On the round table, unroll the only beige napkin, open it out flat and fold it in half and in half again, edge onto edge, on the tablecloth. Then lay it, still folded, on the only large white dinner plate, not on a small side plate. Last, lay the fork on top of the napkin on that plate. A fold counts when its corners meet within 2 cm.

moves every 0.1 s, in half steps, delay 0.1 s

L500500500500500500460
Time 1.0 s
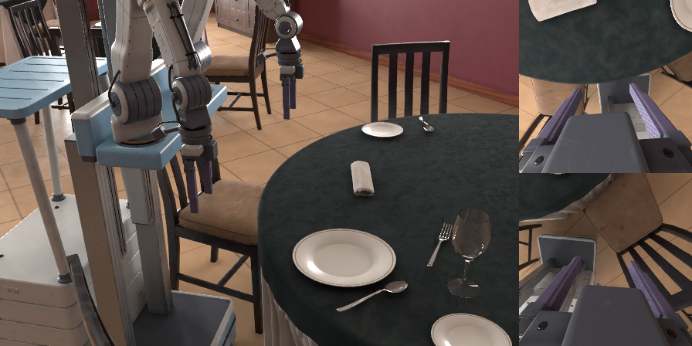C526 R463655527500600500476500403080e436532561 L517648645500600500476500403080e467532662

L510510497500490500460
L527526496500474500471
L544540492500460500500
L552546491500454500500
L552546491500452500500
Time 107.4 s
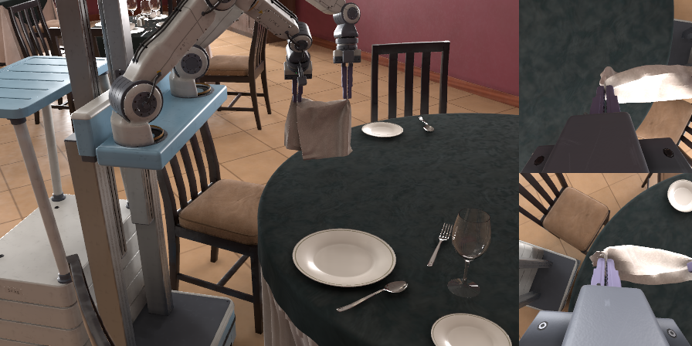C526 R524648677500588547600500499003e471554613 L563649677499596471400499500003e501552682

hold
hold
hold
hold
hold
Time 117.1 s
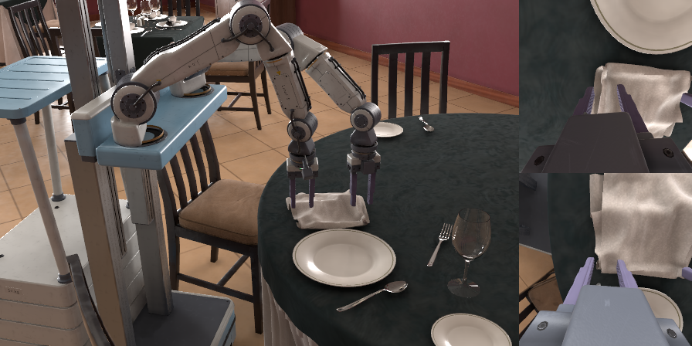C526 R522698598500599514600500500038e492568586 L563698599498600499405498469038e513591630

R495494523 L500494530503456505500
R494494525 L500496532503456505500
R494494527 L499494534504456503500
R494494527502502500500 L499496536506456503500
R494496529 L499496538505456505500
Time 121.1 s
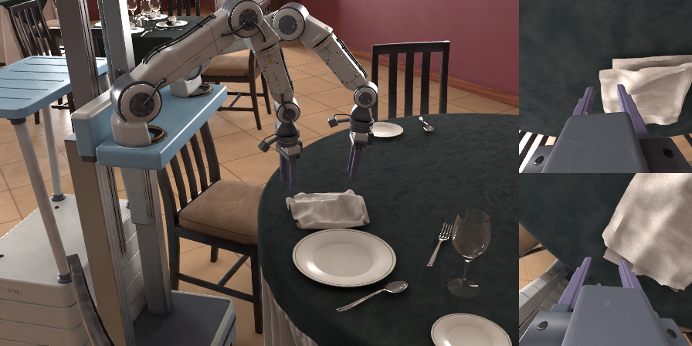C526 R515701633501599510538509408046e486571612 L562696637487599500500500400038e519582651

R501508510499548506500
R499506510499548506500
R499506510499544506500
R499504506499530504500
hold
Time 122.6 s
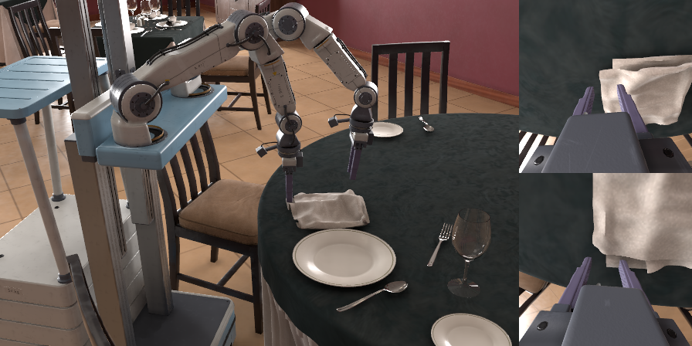C526 R515711634500600508500508400046e489580616 L562696637487599500500500400038e519582651

R502502514
R501502518
R503502523
R503502525
R503502525
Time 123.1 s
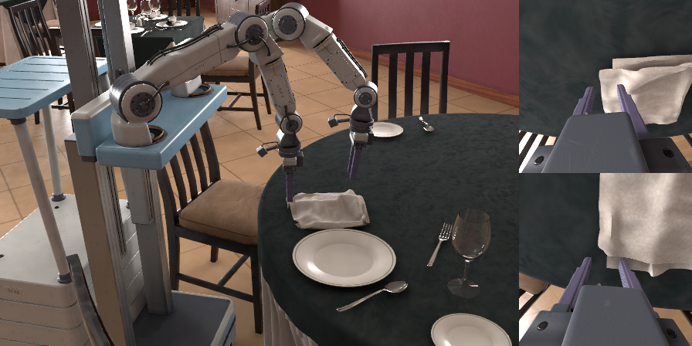C526 R515711638500600508500508400046e489581618 L562696637487599500500500400038e519582651

R501500520
R502496514
R503488508500500500494
R508476501496500499500
R514466498490500501500
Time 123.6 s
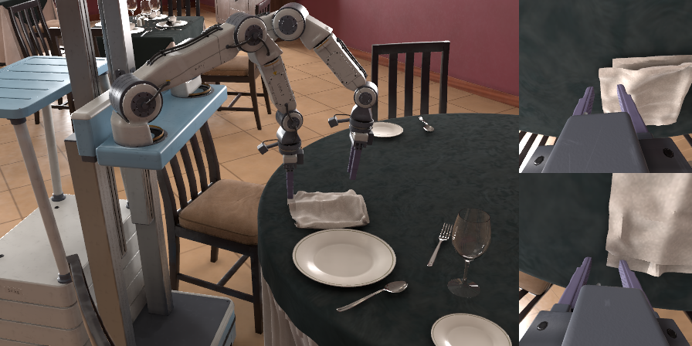C526 R516710641500600508500508400040e487581619 L562696637487599500500500400038e519582651

R527466494486500500500
R533474495486500500500
R529486494
hold
hold
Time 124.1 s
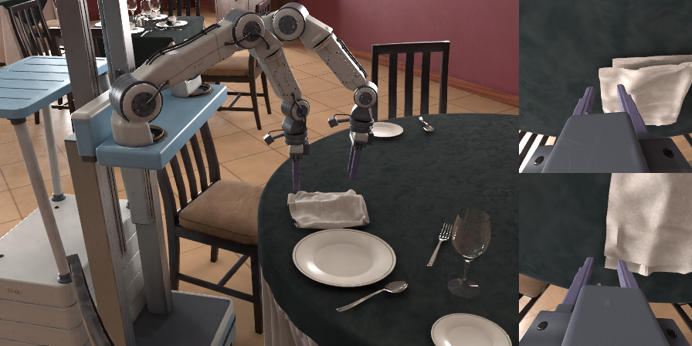C526 R521705640500600500500500400040e487580619 L562696637487599500500500400038e519582651

R500500500
hold
R500500500500500500494 L500504502500500500496
R506506501498500500500 L497524506498500502500
R514514500496502499500 L497548510495500503500
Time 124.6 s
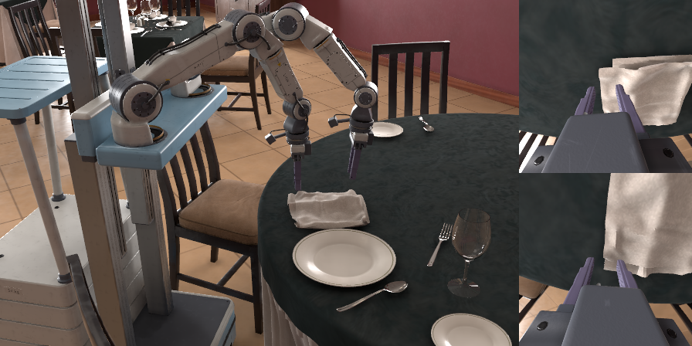C526 R522705640500600500500500400034e487580619 L562697637487599500500500400034e519583651

R520522499494502499500 L496564512495500505500
R518524499494500499500 L496568512493500505500
R512524500496500499500 L497556508
R506524501 L499544504495500503500
R502524500498500500500 L500530500
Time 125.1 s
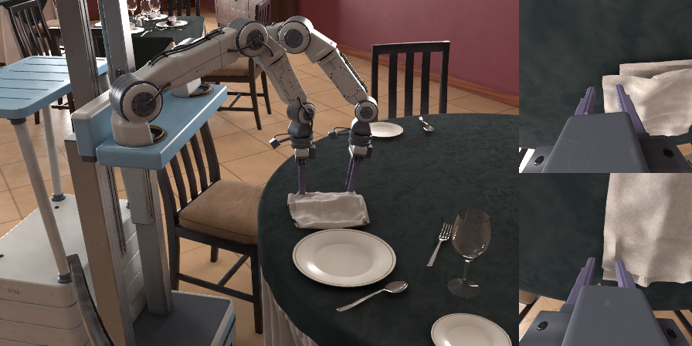C526 R525710640500600496499496400034e489586621 L561710639483598495500495400034e523593653

R502522500 L500522500
L500512500
R500508500 L500506500
hold
R500508500500500500496 L500506500500502500495
hold
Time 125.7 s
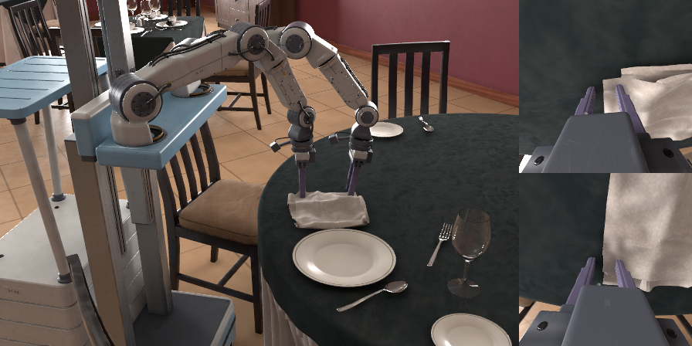C526 R525712640500600495499495400034e489588621 L561712639482598495500495400034e523596653

hold
L500506498500500500500
R500508498502500500493 L500506498500500500494
R499506496 L499506496
R499506494502500500493 L499504492500500500492
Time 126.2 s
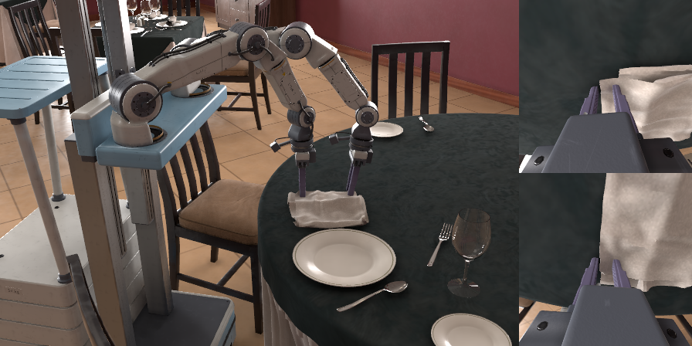C526 R525712640500600495499495400023e489588621 L561712640482598496500496400023e523596653

R499506490 L499504490
R499508490500500502492 L497504490500500500492
R498508488 L497504490500500500493
R496508487500500502497 L497506490500500500497
R496506485 L499506490500500500497
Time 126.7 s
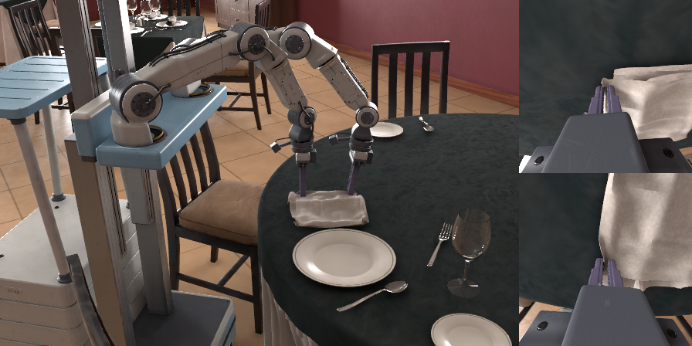C526 R526712639500600496499496400005e490588620 L561712638483598495500495400006e523596652

R494508485 L499504490
R496508485 L499504490
R496508485 L500504488
R496508487500500500490
R495506491 L499500494
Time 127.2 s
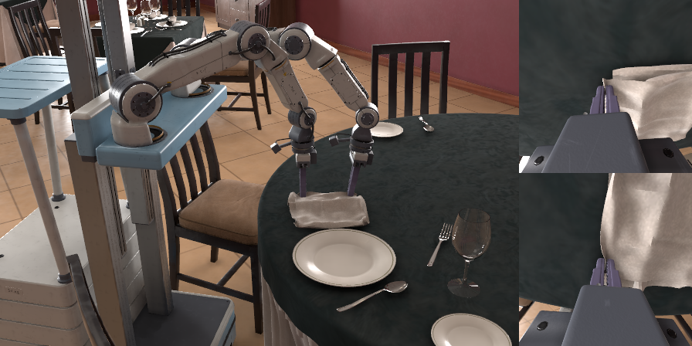C526 R526711636500600496500496400002e490587619 L561712636483598495500495400002e523596650

R495494493 L499490496
R495480491 L499476494
R496458485498500502500 L502454488
R498442484 L500442484
R498452486 L500452486
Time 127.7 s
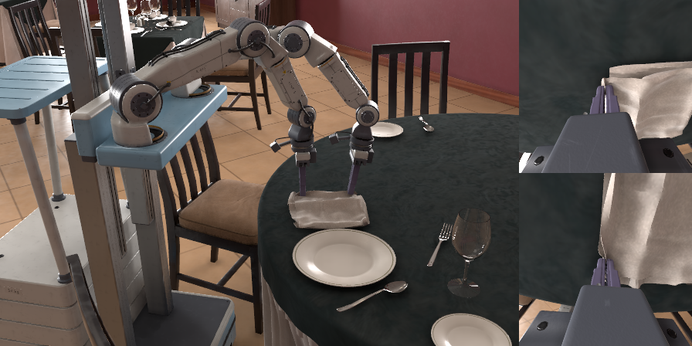C526 R525706634501600496500496400002e489581617 L561706634483598495500495400002e521591650

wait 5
R500500500
hold
hold
hold
hold
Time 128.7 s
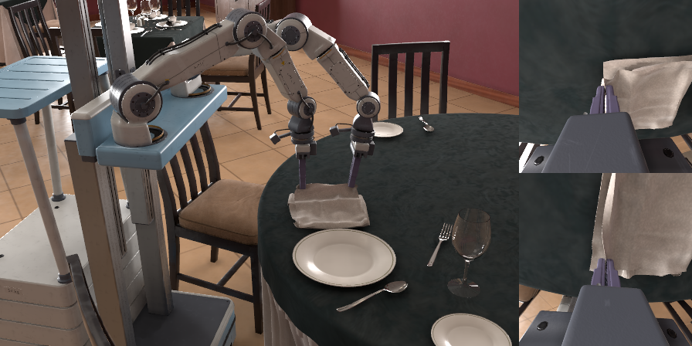C526 R525703633500600495500495400002e488579616 L561703633483598495500495400002e521589649

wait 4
R497510504 L499508504
R497520508498500500500 L501516506
R497528510496500501500 L501522508
R497528510 L501524508
R495528509496500501500 L501524508
R494528511496500499518 L503524508
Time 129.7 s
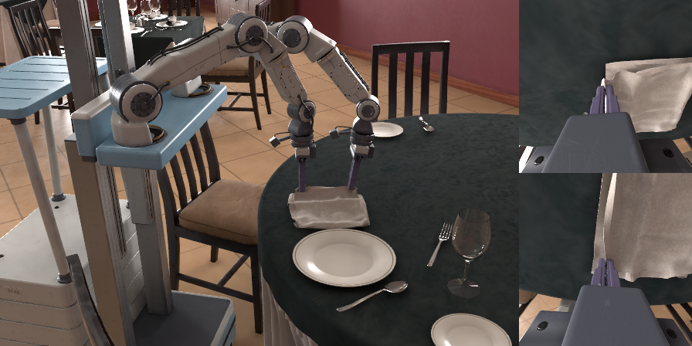C526 R525707635500600494500494400002e489583619 L561706634482598495500495400002e522592650

R496520514
R498510516500500500522 L499508504
R500502516
R500502516
R500500516
